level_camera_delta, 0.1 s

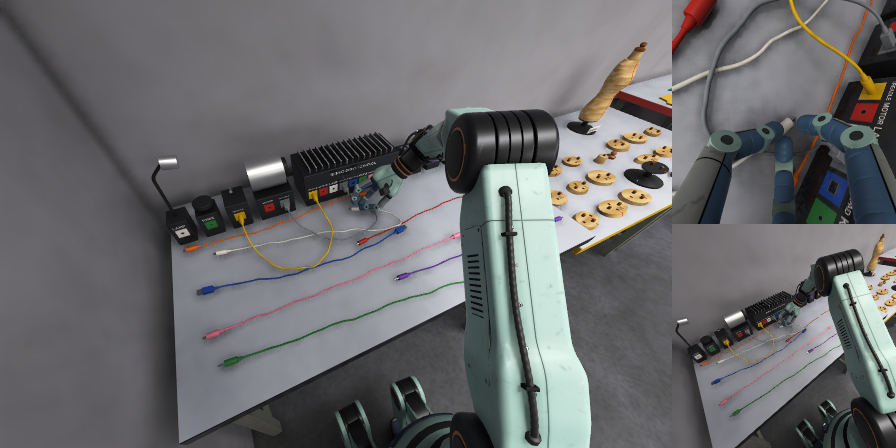R 78 557 581, -63 78 -5, -48 -33 81, 12, tips 0 -9 146, 20 11 147, -9 5 147. Base. Camera 593, 0 75 67, 100 0 0

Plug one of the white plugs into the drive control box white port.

R498498499498501500501t500500500i500500500m500500500
